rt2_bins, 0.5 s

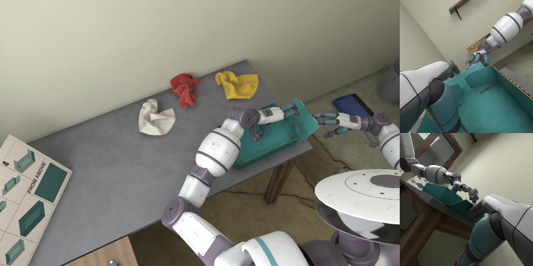R 666 -373 705, 33 69 -64, 29 58 77, 119, tips 21 -14 152, 30 130 153, 6 131 155. L 703 -159 773, 5 -35 -94, -14 93 -35, 119, tips 21 44 130, 30 -160 130, 6 -160 131. Base. Camera 47 354 2007, 51 -12 -85, -29 -96 -4

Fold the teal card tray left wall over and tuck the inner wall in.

0 128 128 128 128 128 128 0 128 128 128 128 128 128 128 128 128 128 127 120 153 131 128 1 129 129 128 128 128 128 128 128 128 128 128 128
